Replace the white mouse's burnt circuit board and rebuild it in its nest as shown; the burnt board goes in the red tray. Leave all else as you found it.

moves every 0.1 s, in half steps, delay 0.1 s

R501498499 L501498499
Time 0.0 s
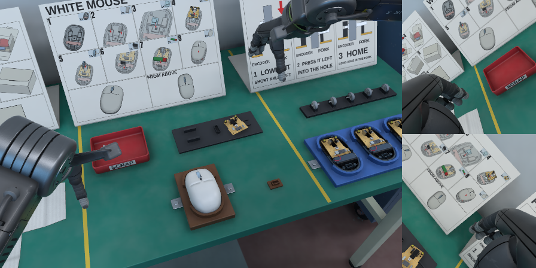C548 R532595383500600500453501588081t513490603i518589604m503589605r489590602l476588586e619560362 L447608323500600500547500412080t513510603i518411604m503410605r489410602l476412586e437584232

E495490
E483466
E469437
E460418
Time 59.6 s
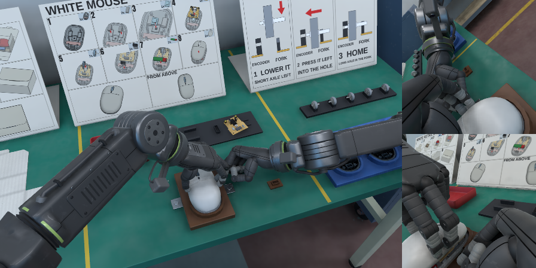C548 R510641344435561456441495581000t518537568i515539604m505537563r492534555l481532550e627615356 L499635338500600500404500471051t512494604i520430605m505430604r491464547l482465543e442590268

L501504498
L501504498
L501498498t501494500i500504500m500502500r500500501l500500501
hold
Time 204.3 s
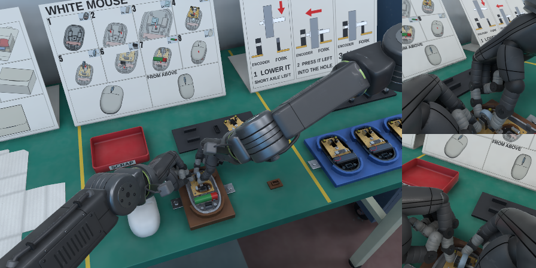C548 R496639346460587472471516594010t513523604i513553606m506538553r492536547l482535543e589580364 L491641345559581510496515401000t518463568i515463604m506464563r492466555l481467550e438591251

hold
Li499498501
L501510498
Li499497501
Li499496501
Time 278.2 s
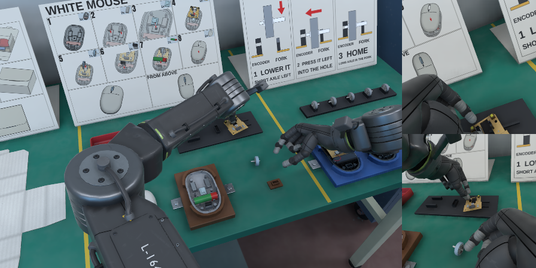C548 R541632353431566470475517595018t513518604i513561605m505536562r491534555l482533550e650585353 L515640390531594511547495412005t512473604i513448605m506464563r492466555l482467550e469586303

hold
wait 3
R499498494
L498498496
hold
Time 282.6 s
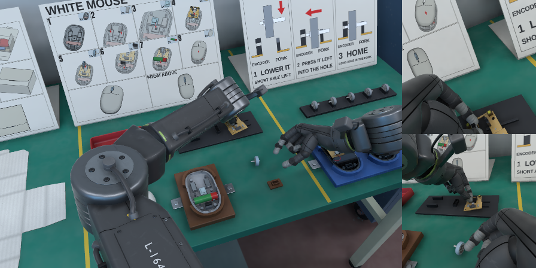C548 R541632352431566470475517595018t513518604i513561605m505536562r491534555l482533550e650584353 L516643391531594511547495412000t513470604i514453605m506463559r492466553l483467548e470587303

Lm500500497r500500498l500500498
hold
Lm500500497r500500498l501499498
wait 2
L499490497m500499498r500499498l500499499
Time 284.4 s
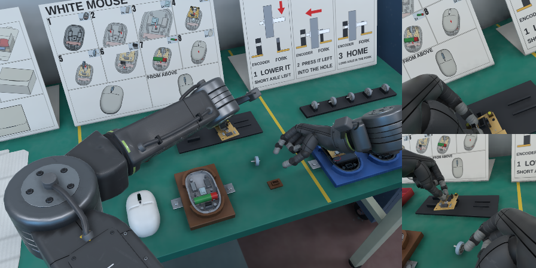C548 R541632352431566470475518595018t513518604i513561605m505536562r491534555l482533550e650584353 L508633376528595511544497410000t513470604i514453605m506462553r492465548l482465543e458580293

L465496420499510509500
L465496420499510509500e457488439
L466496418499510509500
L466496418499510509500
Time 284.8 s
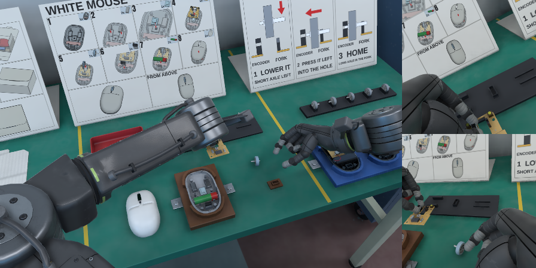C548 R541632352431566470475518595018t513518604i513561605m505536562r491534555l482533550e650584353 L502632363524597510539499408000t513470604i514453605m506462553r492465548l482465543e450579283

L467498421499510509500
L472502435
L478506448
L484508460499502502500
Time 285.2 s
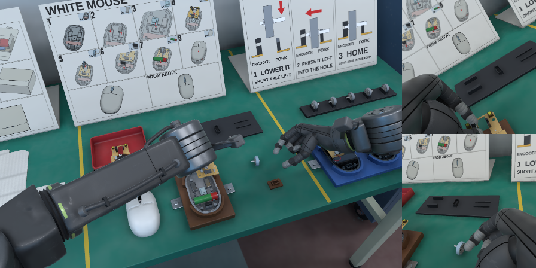C548 R541632352431566470475517595018t513518604i513561605m505536562r491534555l482533550e650584353 L497632350520598509534501406000t513470604i514453605m506462553r492465548l482465543e443578272

L487510466
L491510474
L496512485
L498514492e500500500
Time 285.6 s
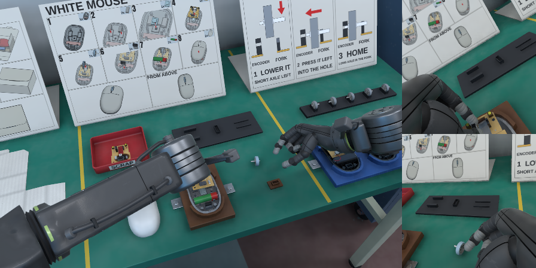C548 R541632352431566470475517595018t513518604i513561605m505536562r491534555l482533550e650584353 L494634345520598508534501406000t513470604i514453605m506462553r492465548l482465543e441579266

L499514497
hold
hold
L501500498
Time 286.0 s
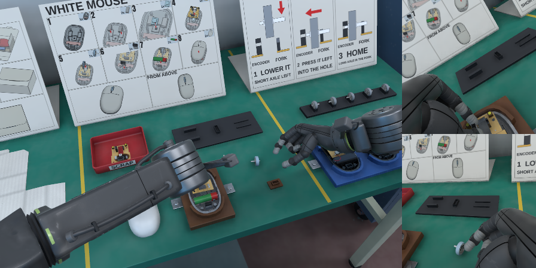C548 R541632352431566470475517595018t513518604i513561605m505536562r491534555l482533550e649584353 L494636345519598508534501406000t513470604i514453605m506462553r492465548l482465543e441579266

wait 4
L501498498
hold
hold
L500502500502498497500t502491497i501507498r500499499l499500499
L500506500503498495500
L498508499505498493500
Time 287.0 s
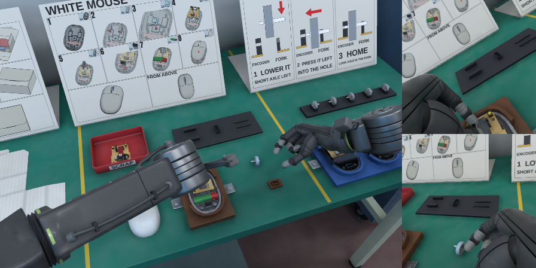C548 R541632352431566470475517595018t513518604i513561605m505536562r491534555l482533550e649584353 L494636345520598509534501406000t513470604i513452605m506462553r492465547l482465543e441579266

L498508499505498493500
hold
hold
hold
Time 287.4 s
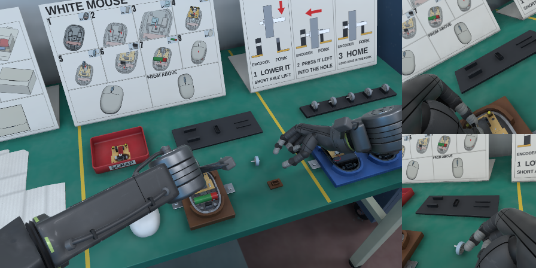C548 R541632352431566470475517595018t513518604i513561605m505536562r491534555l482533550e649584353 L494638345523597511535502406000t513469604i513452606m506462553r492464547l481465542e440581264

hold
L499498497503502499500
L499500497506504499500
L499500497507504497500
L499500497508506498500
L499498497507506500500
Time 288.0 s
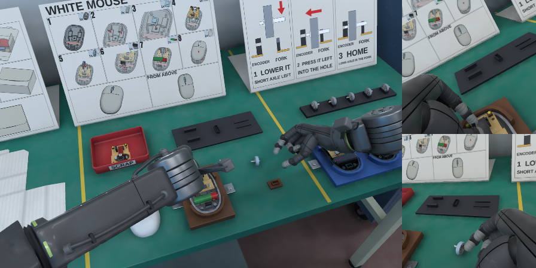C548 R541632352431566470475517595018t513518604i513561605m505536562r491534555l482533550e649584353 L494638345524596513534504406000t513469604i513452606m506462553r492464547l481465542e440582263

L499498497507506500500
Lt500492498i502509497
L499500497
hold
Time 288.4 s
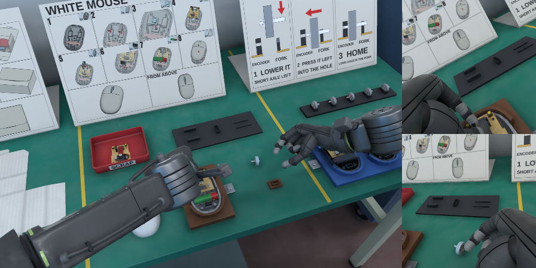C548 R541632352431566470475517595018t513518604i513561605m505536562r491534555l482533550e649584353 L494638345525596516531507405000t513469604i514452606m506462553r492464547l481465542e439583261

hold
hold
hold
L501498498500498500500
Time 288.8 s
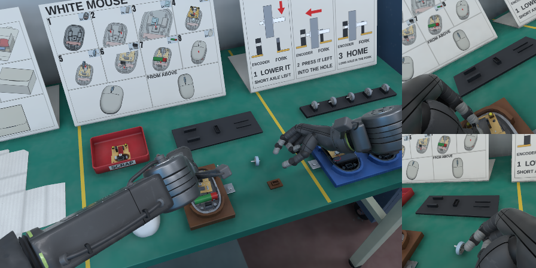C548 R541632352431566470475517595018t513518604i513561605m505536562r491534555l482533550e649584353 L494638345525595516531508405000t513469604i514452606m506462553r492464547l481465542e439583261

L501498498498496499500
L501500498499494497500
L499500497498492496500
L499500497498492496500
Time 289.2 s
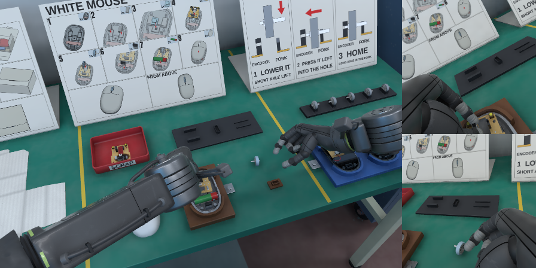C548 R541632352431566470475517595018t513518604i513561605m505536562r491534555l482533550e649584353 L494638345526595516533507406000t512469604i514452606m506462553r492464547l481465542e439583261

L499498497497492498500
L501498498498492499500
L501498498498492499500t502492497
hold
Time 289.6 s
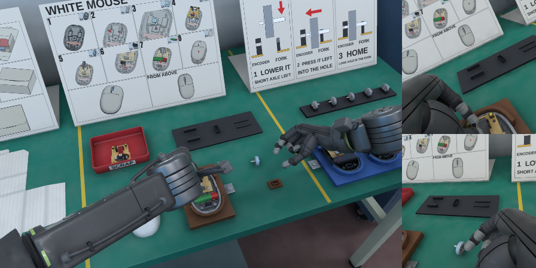C548 R541632352431566470475517595018t513518604i513561605m505536562r491534555l482533550e649584353 L494638345526595516538505408000t512469604i514452606m506462553r492464547l481465542e439583262

hold
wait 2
L501500498
L501502498
hold
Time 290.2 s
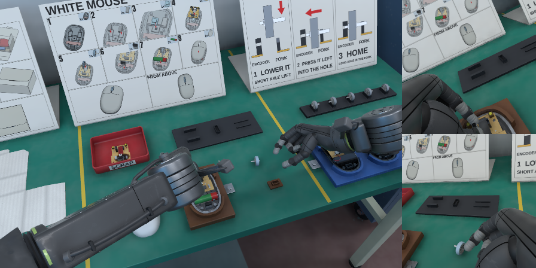C548 R541632352431566470475517595018t513518604i513561605m505536562r491534555l482533550e649584353 L494638345526595516539504408000t513469604i514452606m506462553r492464547l481465542e440584262

L499504497
hold
L501504498
L501502498499500502500
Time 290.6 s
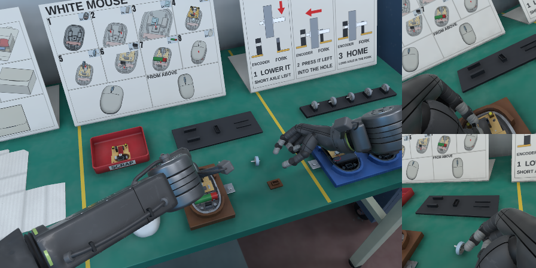C548 R541632352431566470475517595018t513518604i513561605m505536562r491534555l482533550e649584353 L494639345526595516539504408000t513469604i514452606m506462553r492464547l481465542e440584262

L501502498
hold
hold
L501500498
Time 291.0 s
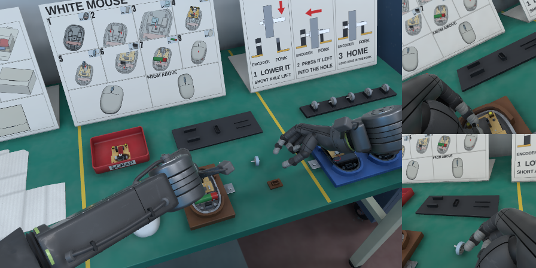C548 R541632352431566470475517595018t513518604i513561605m505536562r491534555l482533550e649584353 L494639345526595515539504408000t513469604i514452606m506462553r492464547l481465542e440584263

hold
hold
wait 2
L499500497t502492498
L499502497
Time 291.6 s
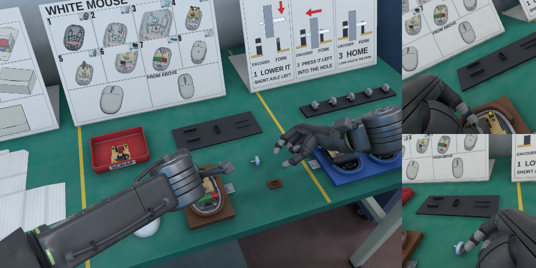C548 R541632352431566470475517595018t513518604i513561605m505536562r491534555l482533550e649584353 L494639345526595515539504408000t513469604i514452606m506462553r492464547l481465542e440584263

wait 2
L500502500
L498504499
L501498498
hold
L501498498
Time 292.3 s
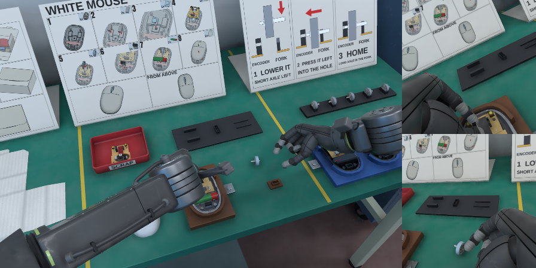C548 R541632352431566470475517595018t513518604i513561605m505536562r491534555l482533550e649584353 L494639345526595515539504408000t514469604i514452606m506462553r492464547l481465542e440584262

hold
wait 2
R496500502501500491500t500499500i500501500 Lt501493497i500508497
R489504505501502484500 Lt501497499i500503499
R485504507503502478500 L501498498t500501500i501500500
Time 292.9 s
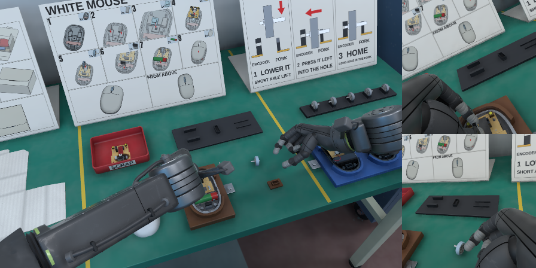C548 R541632352431566470475518595018t513518604i513561605m505536562r491534555l482533550e649584353 L494639345526595515539504408000t514469604i514452606m506462553r492464547l481465542e440584263

R484504509504502476500 L501492498i501499500
R484502509504502476500 L501484498t500502500i500498500
R485502507504502476500 L499474497t500502500i499498500
R485502507504502476500 L496462495t501502500i500498500
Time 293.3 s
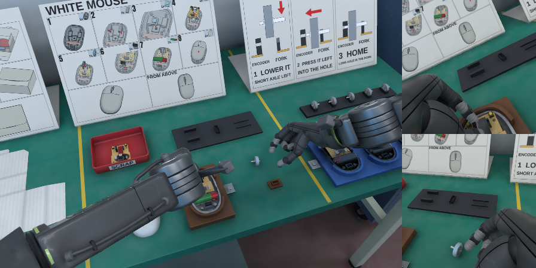C548 R538633354441575472479519596019t513517604i513562605m505536562r491534555l482533550e641580358 L494638345526595515539504408002t513471604i514451606m506462553r492464547l481465542e440584263

R485504507503502475500 L488454492501500498500t500501500i500498500m500501502r500500501l500500501
R485504507503502475500 L472456488506502495500i499498500m500500505r500501503l501501503
R485504507503502475500 L453466484510502490500t499501500m500500505r500502506l501501505
R484504506504502476500 L442472482513502485500m499500505r500500504l501501503
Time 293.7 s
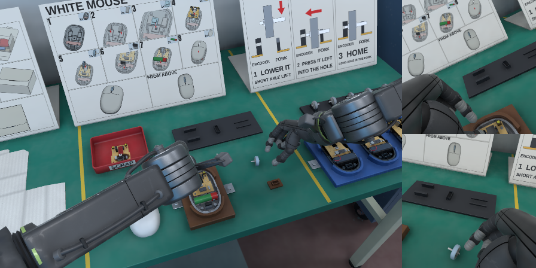C548 R536634356452584474483520596019t513517604i513562605m505536562r491534555l482533550e633576361 L492632344527595516539504408004t514473604i514448606m506463555r492465548l481466544e439581259

R483504507504502476500 L439476480514502483500m499499503r500500502
R484504509504502476500e439474511 L439476480514502483500m500500502r500500502l500500501
R484504509504502476500 L438476481514502483500m500500502
R485504507504502476500 L439476480514502483500l500500501
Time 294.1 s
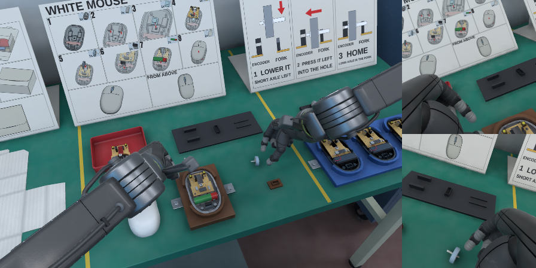C548 R533636357464590476487520597019t513517604i513562605m505536562r491534555l482533550e623573364 L482627341535591523538508408006t513473604i513447606m505462560r492465552l482467547e436582245

R484506506503502475500e434468503 L439476480515502481500r500501502l500501503
R483504507503502475500e431458498 L440476478515502481500m500500501
R484504509504502476500e431452494 L442476479516502484500
R491502506504502483500 L460482484
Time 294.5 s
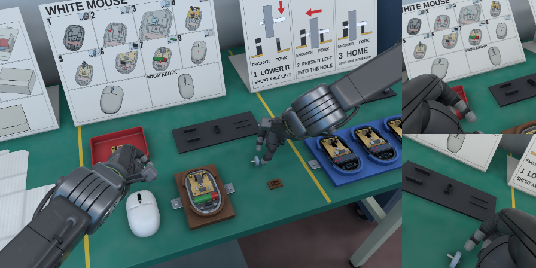C548 R531637359477595478491520597019t513517604i513562605m505536562r491534555l482533550e613567364 L472623338545584530538512408006t513473604i513447606m505463561r492467555l482467550e437582232

L478490492506500495500m500501501
R502498501 L497496498
hold
hold
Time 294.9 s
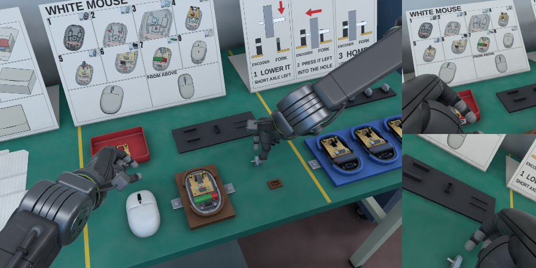C548 R530637360484597480493519598019t513517604i513562605m505536562r491534555l482533550e607563364 L467621336549580534538515409005t513473604i513447606m505464562r492467555l482468550e437582227

hold
hold
R503500499
R504500501 L506500499
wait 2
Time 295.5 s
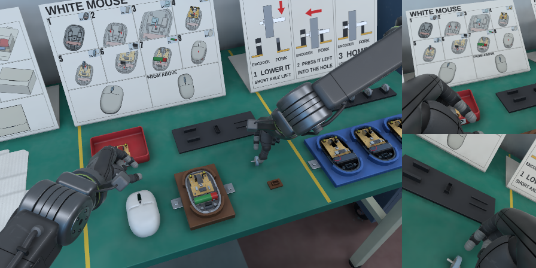C548 R530637360484597480493519598019t513517604i513562605m505536562r491534555l482533550e607563364 L467621336549580534538514409005t513473604i513447606m505464563r492467555l482468550e437582227

L503498499
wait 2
R501502498
R501506498
R503510499
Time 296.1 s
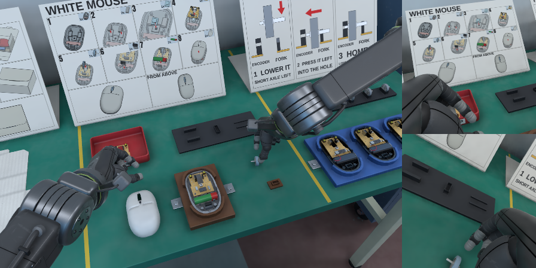C548 R530637360484597480493519598019t513517604i513562605m505536562r491534555l482533550e607563364 L467621336549580534538514409005t513473604i513447606m505464563r492467555l482468550e437582227

R502512501
R503514502
R502514501
R502514501
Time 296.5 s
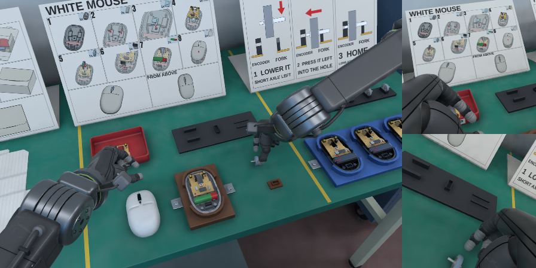C548 R530640360484597480493519598019t513517604i513562605m505536562r491534555l482533550e607564364 L467621336549580534538514409005t513473604i513447606m505464563r492467555l482468550e437582227

R502514501
R503514499
R504512501
R503510499
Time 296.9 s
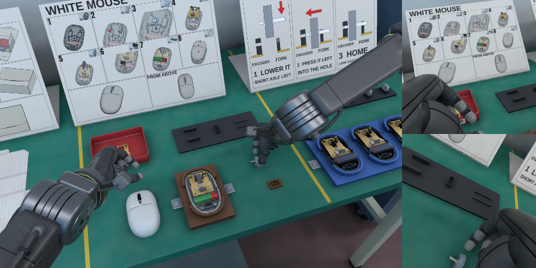C548 R530642360484597480493519598019t513517604i513562605m505536562r491534555l482533550e606566364 L467621336549580534538514409005t513473604i513447606m505464563r492467555l482468550e437582227

R503508499
R501506498
R501506498
hold
